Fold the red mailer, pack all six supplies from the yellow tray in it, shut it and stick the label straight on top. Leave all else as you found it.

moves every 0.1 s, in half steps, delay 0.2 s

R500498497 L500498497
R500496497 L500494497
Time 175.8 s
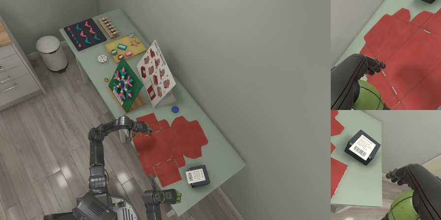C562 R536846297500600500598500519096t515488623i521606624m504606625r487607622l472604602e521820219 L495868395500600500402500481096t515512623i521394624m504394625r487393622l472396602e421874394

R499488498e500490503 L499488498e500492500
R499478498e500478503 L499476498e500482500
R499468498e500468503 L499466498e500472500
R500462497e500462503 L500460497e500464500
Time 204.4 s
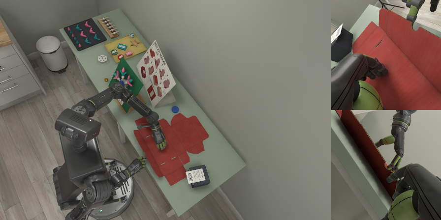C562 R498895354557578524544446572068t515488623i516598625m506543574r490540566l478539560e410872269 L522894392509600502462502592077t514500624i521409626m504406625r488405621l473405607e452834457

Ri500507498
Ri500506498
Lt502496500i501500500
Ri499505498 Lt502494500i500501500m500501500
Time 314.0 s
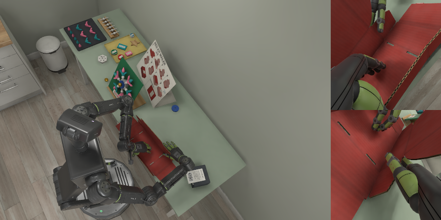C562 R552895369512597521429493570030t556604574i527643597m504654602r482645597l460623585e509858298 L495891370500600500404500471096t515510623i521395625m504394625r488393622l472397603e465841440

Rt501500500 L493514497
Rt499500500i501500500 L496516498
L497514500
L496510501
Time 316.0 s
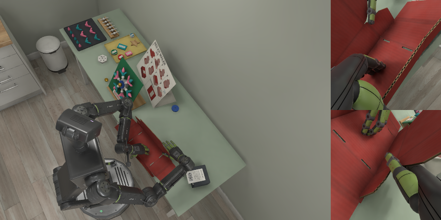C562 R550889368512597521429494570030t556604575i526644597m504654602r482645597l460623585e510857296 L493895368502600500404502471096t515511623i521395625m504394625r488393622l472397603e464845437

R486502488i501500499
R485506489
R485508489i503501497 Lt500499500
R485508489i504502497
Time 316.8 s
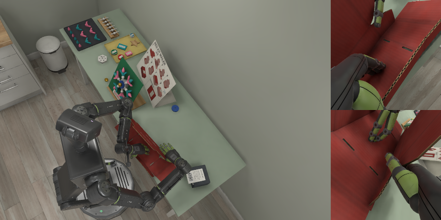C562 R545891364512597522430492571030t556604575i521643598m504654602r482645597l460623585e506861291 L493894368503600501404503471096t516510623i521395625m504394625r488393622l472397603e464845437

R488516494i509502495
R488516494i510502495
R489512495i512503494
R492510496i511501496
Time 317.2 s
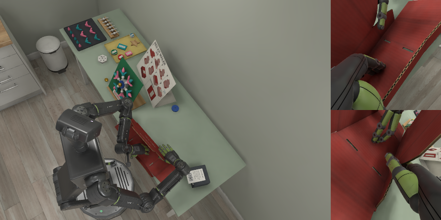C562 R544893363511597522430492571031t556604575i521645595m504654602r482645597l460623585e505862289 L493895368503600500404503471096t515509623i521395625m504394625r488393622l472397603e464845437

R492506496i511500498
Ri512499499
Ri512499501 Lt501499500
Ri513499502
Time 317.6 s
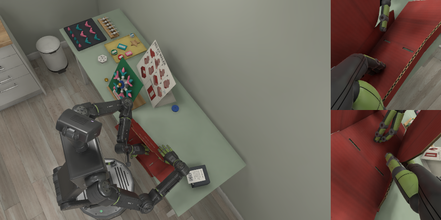C562 R544894362511597522430492571031t556604575i522646590m504654602r482645597l460623585e504863288 L493895368503600500404503471096t515509623i521395625m504394625r488393622l472397603e464845437

Ri513499502
Ri514498503
Ri515498503 Lm501500501
Ri515497503
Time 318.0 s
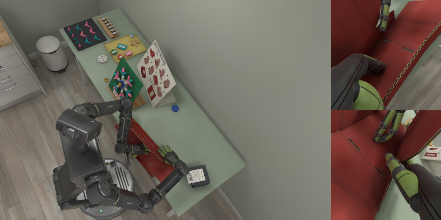C562 R543894362511597522430492571031t556604575i524646592m504654602r482645597l460623585e504863288 L493895368503600500404502471096t515508623i521395625m504394625r488393622l472397603e464845437

Rt499501500 Lt501500500
Ri514497502
hold
Rt499501499
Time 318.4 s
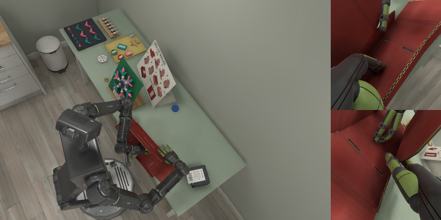C562 R543894362511597522431492571031t556603575i527645593m504654602r482645597l460623585e504863288 L493895368503600500404502471096t515508623i521395625m504394625r488393622l472397603e464845437

Rt500500499i512496503 Lm500499501
Ri512496504
Rt498501500
Ri511495505
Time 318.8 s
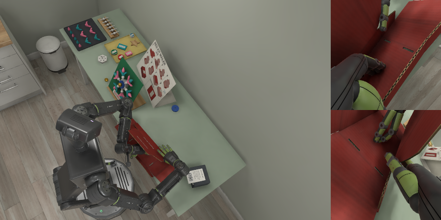C562 R543894362511597522430492571031t556604574i528645594m504654602r482645597l460623585e504863288 L493895368503600500404502471096t516508623i521395625m504394625r488393622l472397603e464845437

hold
Rt498501500
Rt499500500i510496504 Lm499499501
hold
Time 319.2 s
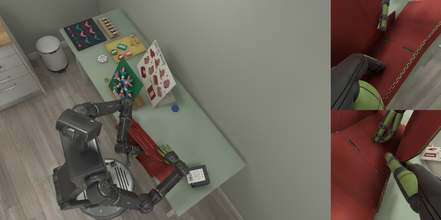C562 R543894362511597523430491571031t557604574i528645595m504654602r482645597l460623585e504863288 L493895368503600500404503471096t516509623i521395625m504394625r488393622l472397603e464845437

hold
Rt498501499i510494505
Ri509495505
hold
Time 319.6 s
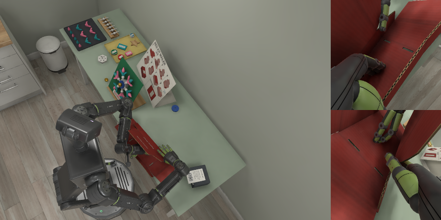C562 R543894362511597523430491571031t556603575i528645596m504654602r482645597l460623585e504863288 L493895368503600500404503471096t516509623i521395625m504394625r488393622l472397603e464845437

Rt498501500i509496503
Ri509494505
Ri509494505
Ri509495504
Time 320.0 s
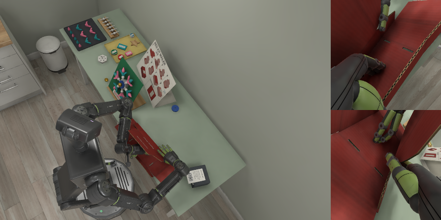C562 R543894362511597523430491571030t555604574i528644596m504654602r482645597l460623585e504863288 L493895368503600500404503471096t516509623i521395625m504394625r488393622l472397603e464845437

R496508498t499501499i509496503
Ri509496502 Lm500499501
Ri509496502 Lm500499500
Rt499501499i509497501
Ri509498500
Ri509499499 Lm501500501
Ri509498499
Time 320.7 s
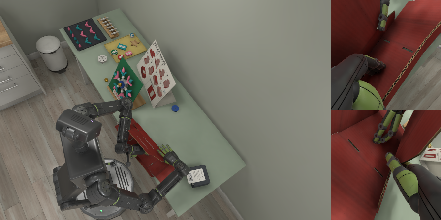C562 R543894362510597523430491571030t556604574i527644597m504654602r482645597l460623585e504863288 L493895368502600500404502471096t516509623i521395625m504393625r488393622l472397603e464845437

Ri509500497
Rt499500500i509500496
Ri508499498
Rt499500501
Rt498501501i508498501
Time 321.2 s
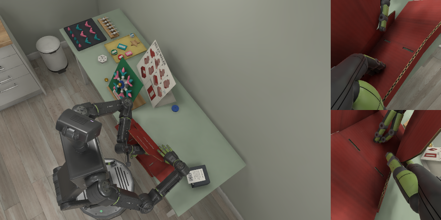C562 R543894362511597522430492571030t555604574i528645593m504654602r482645597l460623585e504863288 L493895368502600500404502471096t516509623i521395625m504394625r488393622l472397603e464845437

Rt499500501i508498502
Ri508498503
Rt497501500i508497504 Lm500499501
Rt499501500i508497504
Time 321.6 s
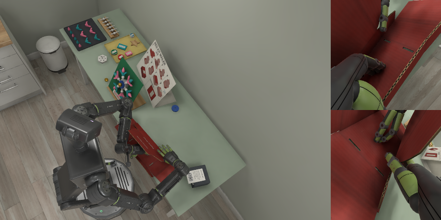C562 R543894362511597522430492571031t556604575i527645592m504654602r482645597l460623585e504863288 L493895368502600500404502471096t516509623i521395625m504394625r488393622l472397603e464845437

Ri508497504
hold
Rt500500499i508496504
Lm499499501
Rt500501499i508496504
Rt499501500i508496505
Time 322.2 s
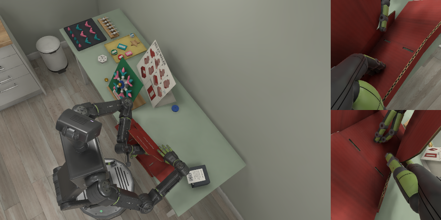C562 R543894362511597522430492571031t555604575i527645594m504654602r482645597l460623585e504863288 L493895368502600500404502471096t516509623i521395625m504394625r488393622l472397603e464845437

hold
Rt498501500i508495506
Ri508494507
Lm500500501
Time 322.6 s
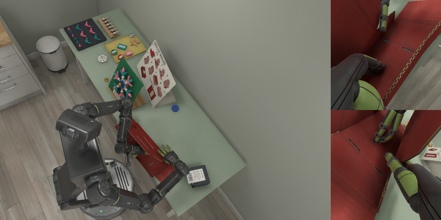C562 R543894362511597523430491571031t557604574i527645595m504654602r482645597l460623585e504863288 L493895368502600500404502471096t516509623i521395625m504393625r488393622l472397603e464845437

Ri508493507
hold
hold
Rt500500499
Ri508494506
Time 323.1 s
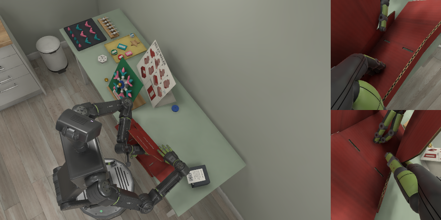C562 R543894362511597523430491571030t556604574i527644596m504654602r482645597l460623585e504863288 L493895368503600500404502471096t516509623i521395625m504394625r488393622l472397603e464845437

Rt499500500
hold
Rt501500500
Rt501500500
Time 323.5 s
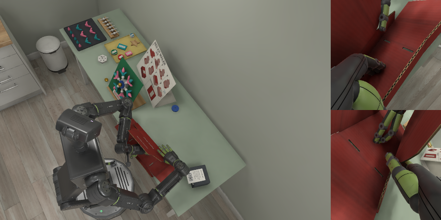C562 R543894362511597523430491571031t557603574i527644596m504654602r482645597l460623585e504863288 L493895368503600500404502471096t516509623i521395625m504394625r488393622l472397603e464845437

Rt498501500
hold
Lm501500501
Rt497501500
hold
Rt497501500
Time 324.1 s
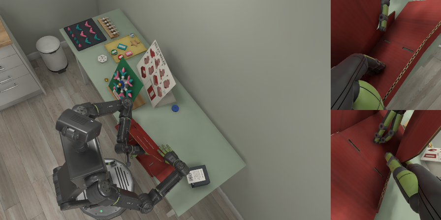C562 R543894362511597523430491571030t556604574i527644596m504654602r482645597l460623585e504863288 L493895368503600500404502471096t516509623i521395625m504394625r488393622l472397603e464845437

hold
R497504500
R501500502
R506496508i507494505 Lm500500501
R512490514
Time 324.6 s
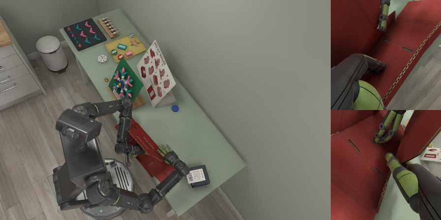C562 R543894362511597523430491571030t555604574i527644596m504654602r482645597l460623585e504863289 L493895368503600500404502471096t516509623i521395625m504394625r488393622l472397603e464845437

R517488517t499501500i506494505
R520488518i504494505
R523490518i504496504
R524490517t499500500i503498502
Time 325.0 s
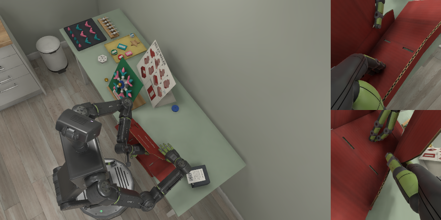C562 R546891365511597522429492570029t556604574i530641598m504654602r482645597l460623585e507861292 L493895368502600500404502471096t516509623i521395625m504394625r488393622l472397603e464845437

R528490515t498501500i498502499
R529492509i494504496 Lt500502501
R532496504t496502500i494505496 Lt499503501m500503501
R536498499t496501500i496503497 Lt499503500m500504501
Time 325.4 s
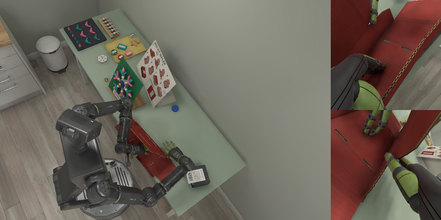C562 R551890368512597522428493569028t558603574i533638601m504654602r482645597l460623585e510857297 L494895368502600500404502471096t516508623i521395625m504391625r488393622l472397603e464845437

R537500491t498500501 Lm500505501
R542500483t495501502 Lm500507502
R544498479
R547498476t497500503 Lm501508502
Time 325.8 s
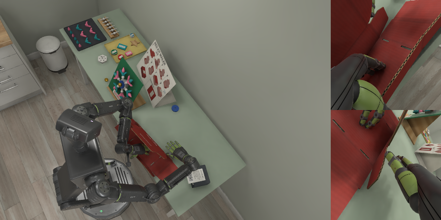C562 R559890368512597522428493569029t558604572i527643597m504654602r482645597l460623585e514851301 L493895368502600500404502471096t515512623i521395625m504389625r488393622l472397603e464845437

R547494474t496500503 Lm501509502
R545486470 Lm501510502
R541480464500502500500t497501500
R531476461500506500500 L494510499m500510502
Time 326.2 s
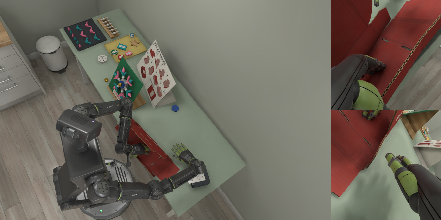C562 R569889363512597522428493569029t554604575i527643597m504654602r482645597l460623585e518843305 L494895368502600500404502471096t515513623i521395625m504390625r488393622l472397603e464845437

R519472457500512500500t501500499 L496510501t499499500m500511502
R502466452501520502500 L496508501
R491462450503524505500t503499500 L497500502m501512502
R486460449503526505500t503499500 L497486502e503486505
